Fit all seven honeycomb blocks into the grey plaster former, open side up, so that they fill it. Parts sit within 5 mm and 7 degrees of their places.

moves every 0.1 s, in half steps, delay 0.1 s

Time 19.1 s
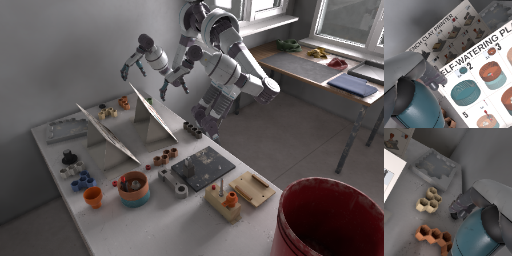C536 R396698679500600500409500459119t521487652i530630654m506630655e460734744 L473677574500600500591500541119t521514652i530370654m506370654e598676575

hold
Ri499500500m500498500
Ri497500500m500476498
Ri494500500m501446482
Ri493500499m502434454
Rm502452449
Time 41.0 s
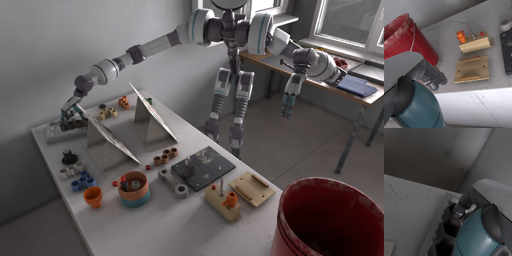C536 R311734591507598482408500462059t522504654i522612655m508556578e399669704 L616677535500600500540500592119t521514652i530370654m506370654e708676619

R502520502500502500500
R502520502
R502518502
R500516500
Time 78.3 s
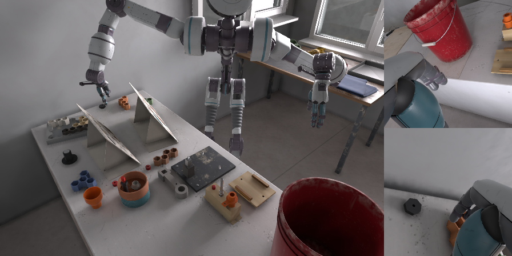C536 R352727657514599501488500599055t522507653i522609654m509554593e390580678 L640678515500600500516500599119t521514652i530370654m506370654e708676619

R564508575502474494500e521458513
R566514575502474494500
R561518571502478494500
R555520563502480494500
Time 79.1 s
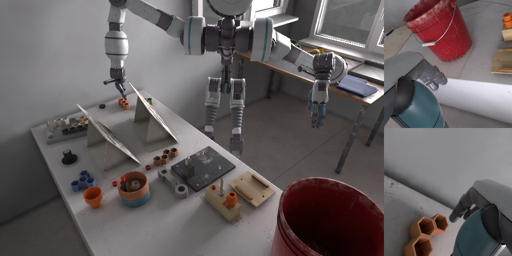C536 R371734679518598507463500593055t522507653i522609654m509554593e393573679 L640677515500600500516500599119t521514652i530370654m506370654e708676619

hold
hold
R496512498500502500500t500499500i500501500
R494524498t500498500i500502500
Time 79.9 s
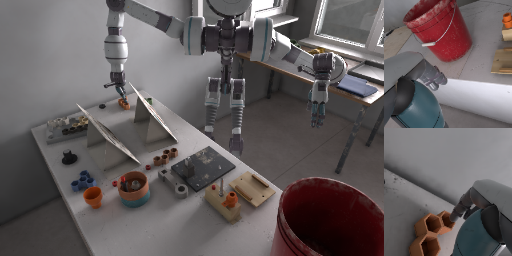C536 R370741679519598507464500593057t521505653i521611654m509554593e390579677 L640677515500600500516500599119t521514652i530370654m506370654e708676619

R500528500
R500526498
R498520500
R498514500
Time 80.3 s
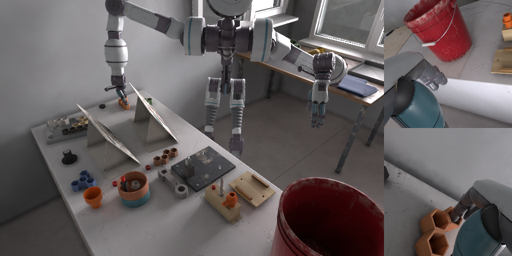C536 R370746679519598508464500593057t521505653i521611654m509554593e388584676 L640677515500600500516500599119t521514652i530370654m506370654e708676619

R500508500
hold
hold
hold
Rt500503500i500495500
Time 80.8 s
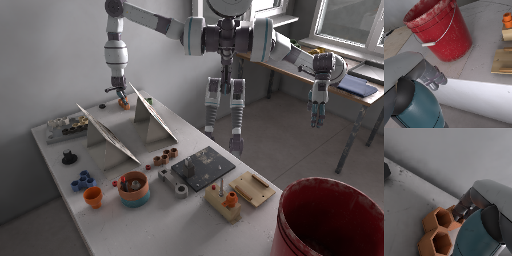C536 R370747679518598508464500593057t521505653i521611654m509554593e387585676 L640677515500600500516500599119t521514652i530370654m506370654e708676619

Rt500507500i500492500
Rt500510500i500489500
Rt499500500i500498500
Rt500506500i501492500m500500499
Rt501518499i502482499m500500496
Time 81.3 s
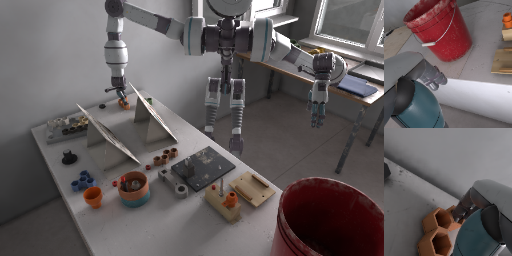C536 R370747679518598508464500593050t521509653i521605654m509554593e387585676 L640677515500600500516500599119t521514652i530370654m506370654e708676619

Rt502529497i503472497
Rm500500496
R500494498t502531496i503470496m500500496
R500482498m500500496
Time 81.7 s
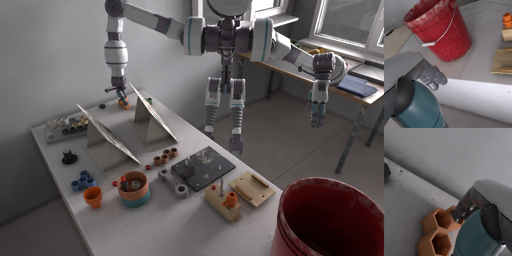C536 R370747679518598508464500593047t522511653i522603654m509554587e387585676 L640677515500600500516500599119t521514652i530370654m506370654e708676619

R500466500m500500496
R502452500m500500496
R494444494498496500500
R477444483498490500500m500500496
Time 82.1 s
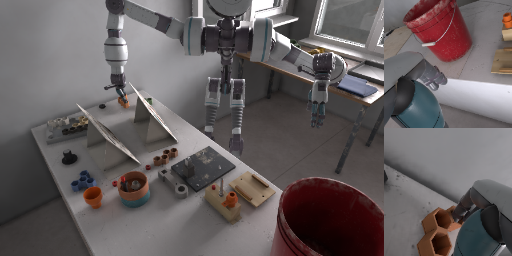C536 R370738679518598507463500593047t522511653i521603654m509555582e391577678 L640677515500600500516500599119t521514652i530370654m506370654e708676619

R455452472500482500500e516470509
R434464461500472500500e506486504
R418474452500466500500m500501499e500498498
R411480446500464500500
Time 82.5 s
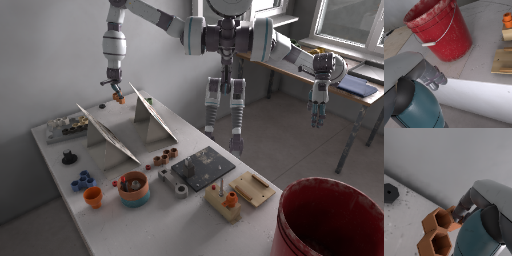C536 R357730671517598511447500585047t522511653i521603654m509555579e393573678 L640677515500600500516500599119t521514652i530370654m506370654e708676620

R413482442500462500500
R413482438500462500500
R417486434500462502500
R419490432498462502500
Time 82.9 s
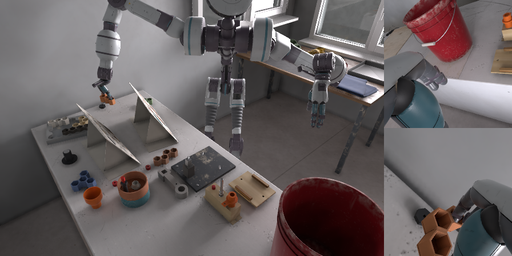C536 R341727660515598515429500570047t522511653i521603654m509555579e391575676 L640677515500600500516500599119t521514652i530370654m506370654e708676619

R421492432498460502500
R423490430498460502500
R427490428498462502500
R429492426498462502500
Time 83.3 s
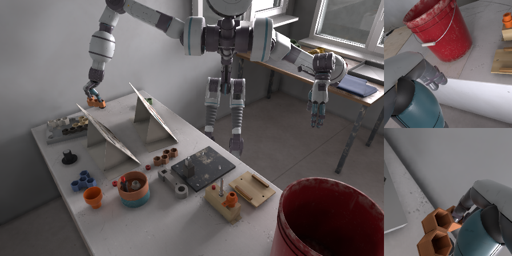C536 R325725646510598518412501547047t522511653i521603654m509555579e389579673 L640677515500600500516500599119t521514652i530370654m506370654e708676619

R432494423498460502500e486532493
R432494421498460502500
R434498421498462502500
R436500423498464502500
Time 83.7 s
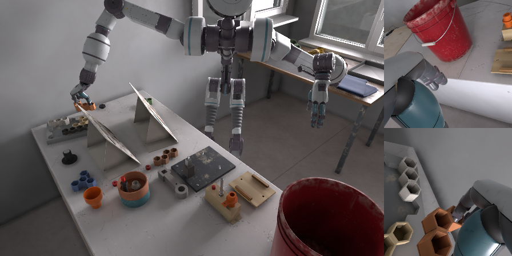C536 R311724630505598520402501521047t522511653i521603654m509555579e386586671 L640677515500600500516500599119t521514652i530370654m506370654e708676619

R441506429498468502500
R447508439498470502500
R456516450498476502500
R470526458498480502500
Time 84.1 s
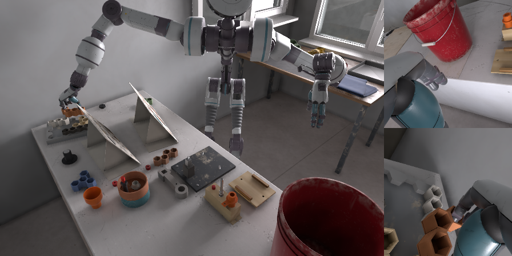C536 R299725616501598521400501499047t522511653i521603654m509555579e382594667 L640677514500600500516500599119t521514652i530370654m506370654e708676619

R484530467498486502500
R493526474498492502500
R499516482
hold
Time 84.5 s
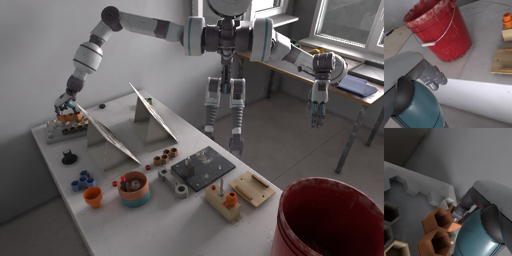C536 R295731609499598520400501490047t522511653i521603654m509555579e381601665 L640677514500600500516500599119t521514652i530370654m506370654e708676619

hold
hold
hold
R500504498498498502500
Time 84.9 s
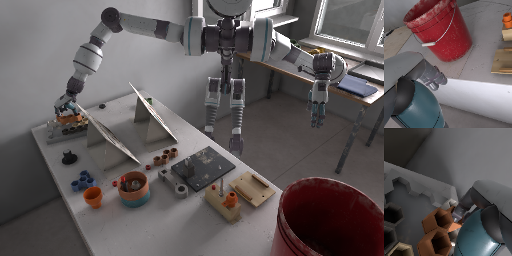C536 R295731609498598520400500490047t522511653i521603654m509555579e380601665 L640677515500600500516500599119t521514652i530370654m506370654e708676619

R498506498494496502500
R496508498
R496506500496498500500
R500510500
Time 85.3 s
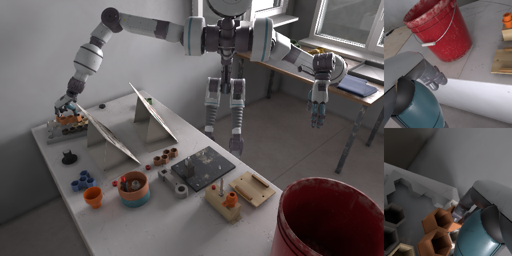C536 R295733608497598517401499488047t522511653i521603654m509555579e380602665 L640677515500600500516500599119t521514652i530370654m506370654e708676619

R500510500
R500512500
R498510500
R500512500
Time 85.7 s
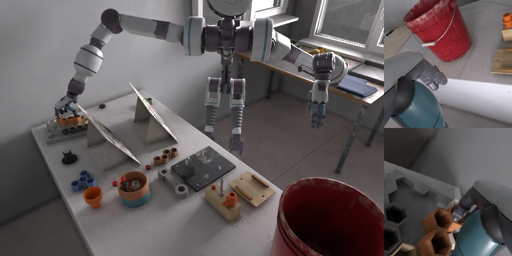C536 R295735608497599516401499488047t522511653i521603654m509555579e380603665 L640677515500600500516500599119t521514652i530370654m506370654e708676619

R500514500
R502516500
R500514502t500530496
R500514502
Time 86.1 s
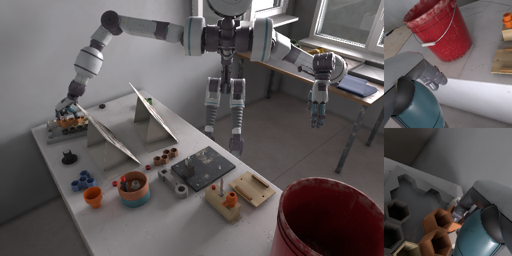C536 R295738608497599517401499488047t522511653i521603654m509555579e379606664 L640677515500600500516500599119t521514652i530370654m506370654e708676619

R500512500
R502512498
R502514498
R502514500500502502500
